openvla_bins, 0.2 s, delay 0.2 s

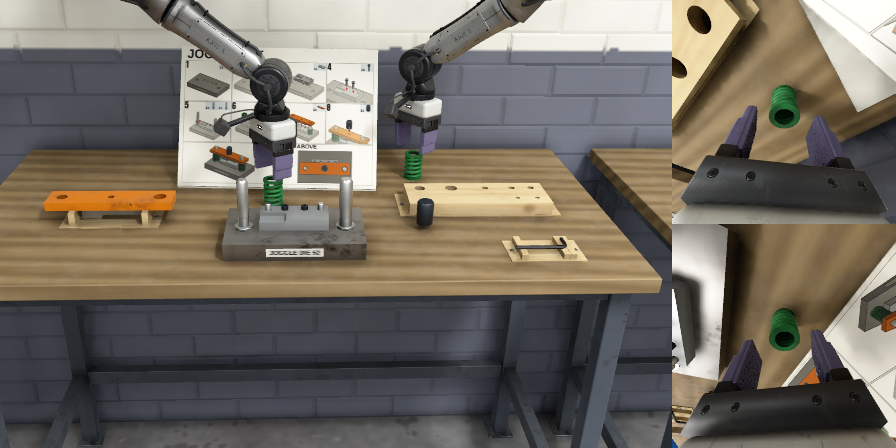R -125 -113 1475, -2 90 45, -56 -38 74, 62. L 171 -176 1617, -2 90 44, -64 -35 68, 62. Base. Camera 636, 2 -90 -44

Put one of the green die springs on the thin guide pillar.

127 138 132 128 128 128 168 128 128 128 128 128 128 167 128 128 128
